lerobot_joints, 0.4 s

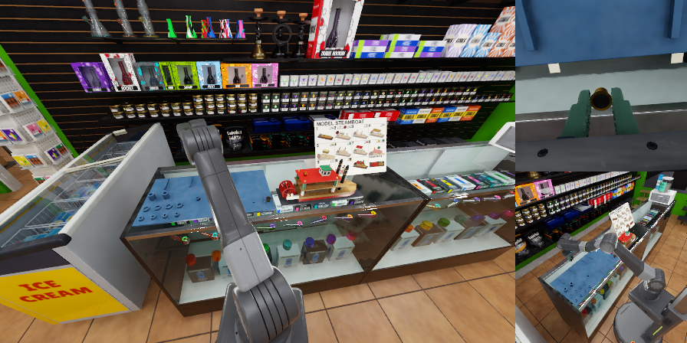R joints -34 62 33 0 85 21, 690 342 40, 0 0 -100, -22 97 0, 22. Torso joints 480. Head 4 36. Camera -80 8 579, 81 6 -59, 7 -100 0
{"j1.pos": -33.7, "j2.pos": 62.2, "j3.pos": 32.8, "j4.pos": -0.1, "j5.pos": 84.9, "j6.pos": 20.9, "grip.pos": 20, "t1.pos": 480.0, "pan.pos": 4.0, "tilt.pos": 36.0}

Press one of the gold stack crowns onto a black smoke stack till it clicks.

{"j1.pos": -33.4, "j2.pos": 61.5, "j3.pos": 33.5, "j4.pos": -0.1, "j5.pos": 85.0, "j6.pos": 20.5, "grip.pos": 12, "t1.pos": 480.1, "pan.pos": 4.1, "tilt.pos": 36.0}
